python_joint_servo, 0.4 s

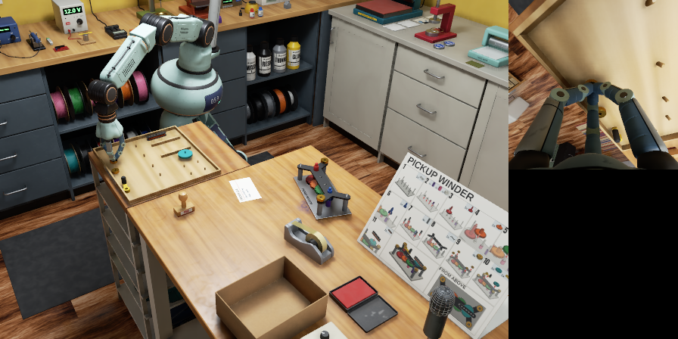R joints 83 64 51 11 64 -90, 51 -680 834, 0 -1 -100, 100 3 0, 0, tips 0 -7 147, 6 3 147, -6 3 147. Torso joints 233. Base. Camera 1233 -1785 1824, -40 73 -56, 87 48 1
arm.servo_j([1.451, 1.115, 0.882, 0.188, 1.126, -1.563])
arm.gripper.move(0.000)
arm.move_thumb(0.000, -0.007, 0.147)
arm.move_index(0.006, 0.003, 0.147)
arm.move_middle(-0.006, 0.003, 0.147)
torso.move(0.233)
base.move(0.000, 0.000, 0.000)

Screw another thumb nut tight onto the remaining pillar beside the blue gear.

arm.servo_j([1.452, 1.109, 0.878, 0.188, 1.138, -1.563])
arm.move_thumb(0.000, 0.002, 0.141)
arm.move_index(-0.006, -0.004, 0.139)
arm.move_middle(0.006, -0.003, 0.139)
